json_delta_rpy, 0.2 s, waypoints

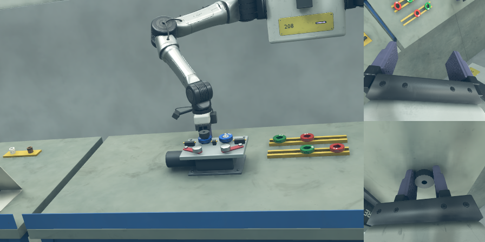R 498 -373 14, 0 0 -100, -100 -9 0, 33. L 475 154 477, 19 -47 -86, -65 -72 25, 94. Camera 2086 7 710, -90 -26 -35, -22 96 -16

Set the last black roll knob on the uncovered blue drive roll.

{"right": {"position": {"x": 3.5, "y": 2.3, "z": 21.0}, "rotation": {"roll": 0.0, "pitch": 0.0, "yaw": 2.0}, "grip": 0.27}, "left": {"position": {"x": 0.1, "y": 0.0, "z": 0.0}}}
